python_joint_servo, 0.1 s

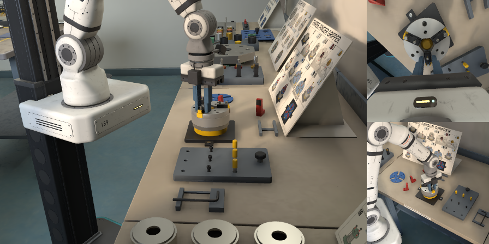R joints -10 18 128 0 34 -78, 455 68 93, 0 0 -100, 100 -4 0, 19. Torso joints 524. Base. Camera 981 -771 468, -53 75 -39, 83 56 -5
arm.servo_j([-0.171, 0.320, 2.228, 0.001, 0.592, -1.363])
arm.gripper.move(0.019)
torso.move(0.524)
base.move(0.000, 0.000, 0.000)

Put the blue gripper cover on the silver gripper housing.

arm.servo_j([-0.171, 0.309, 2.226, 0.001, 0.605, -1.363])
